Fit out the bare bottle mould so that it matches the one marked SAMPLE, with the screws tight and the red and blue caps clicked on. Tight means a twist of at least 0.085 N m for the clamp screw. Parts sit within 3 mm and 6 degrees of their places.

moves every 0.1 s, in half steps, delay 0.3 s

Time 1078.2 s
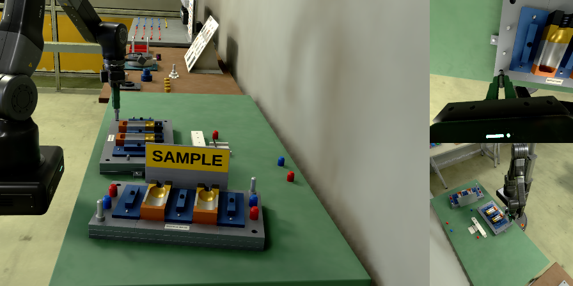C522 R424619614502600502534501406011e389488568

R500502500
R500504500498498501500
R500506500
R500506500500500500500
R500510500
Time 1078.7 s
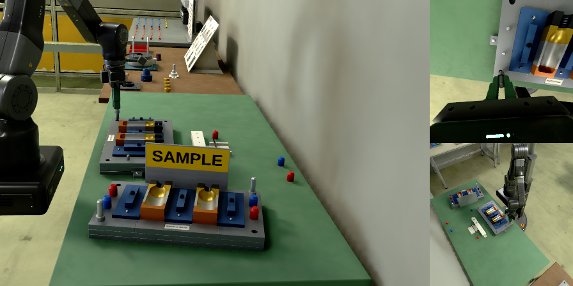C522 R424619614502600502534501406011e389488568

R499512498
R499516498
R499516498
R501514497
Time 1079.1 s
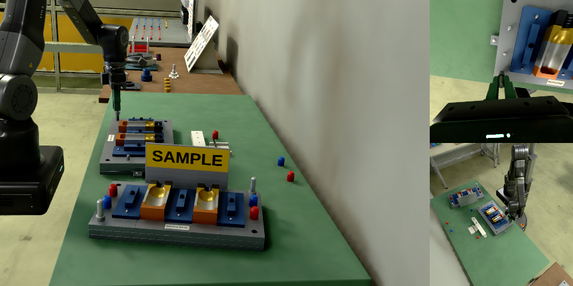C522 R424621614502600502534501406011e390489570

R501514497
R499510498
R499506498
hold
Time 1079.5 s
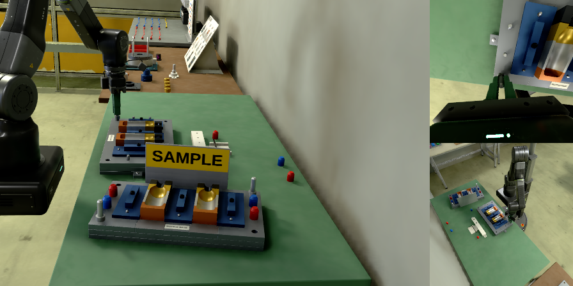C522 R424625614502600501534501406011e391490573

hold
R499502498500500500514
R499502498500500500513
hold
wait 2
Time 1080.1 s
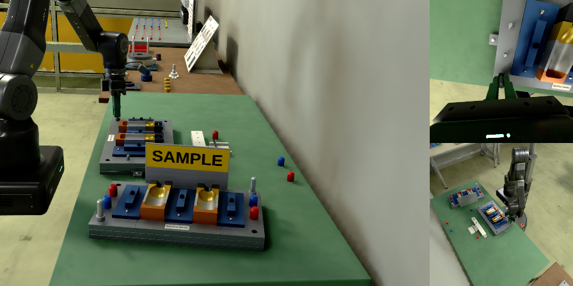C522 R424626614502600501534501406011e391491574

hold
R501488497
R501466497
R508444498
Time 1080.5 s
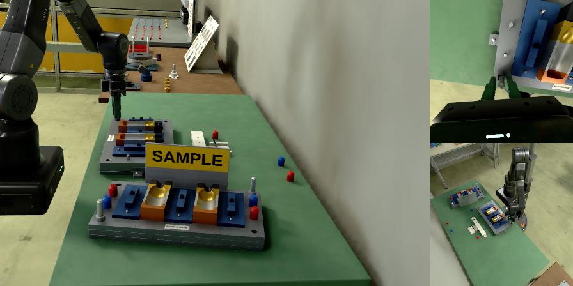C522 R424626614502600501534501406024e391491574

R519426496
R549438493500500500513
R589472491
R619506491
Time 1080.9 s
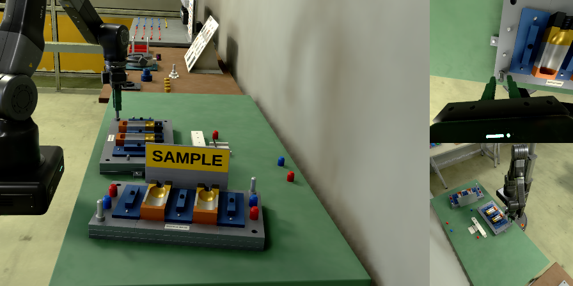C522 R425618614502600502534501406024e390489569

R627520486498498501500
R626524484
R626528487
R625530490
